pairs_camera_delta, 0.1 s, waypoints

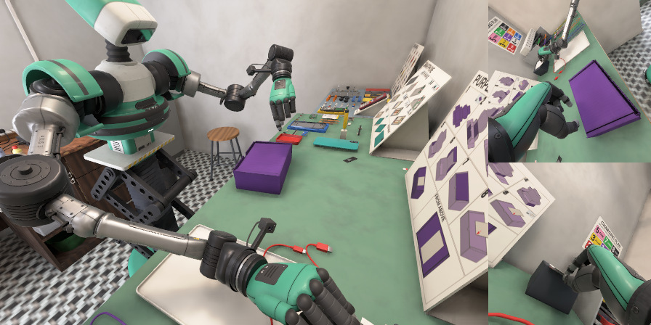R 133 208 252, 71 64 -30, 28 -65 -71, 0, tips 15 41 124, 17 52 126, 6 44 68, -10 40 60, -21 39 55. L 118 -125 703, 21 87 45, 26 -49 83, 18, tips 15 -24 124, 16 -69 126, 6 -43 74, -10 -40 66, -22 -39 60. Base. Camera 395, -8 -87 -49

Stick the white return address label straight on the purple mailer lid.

R: position x=-2 y=-8 z=-3 rotation rx=+0.7 ry=-0.9 rz=+0.8 thumb thumb_x=+2 thumb_y=+19 thumb_z=-8 index index_x=+4 index_y=-23 index_z=-11 middle middle_x=+0 middle_y=+0 middle_z=-4 ring ring_x=+0 ring_y=+1 ring_z=-2 little little_x=+0 little_y=+1 little_z=-2 | L: position x=+0 y=+0 z=+0 grip=-1 thumb thumb_x=+0 thumb_y=+0 thumb_z=+0 index index_x=+0 index_y=+0 index_z=+0 middle middle_x=+0 middle_y=+0 middle_z=+0 ring ring_x=+0 ring_y=+0 ring_z=+1 little little_x=+0 little_y=-1 little_z=+0 | base forward=+0 left=+0 turn_left=+0.0
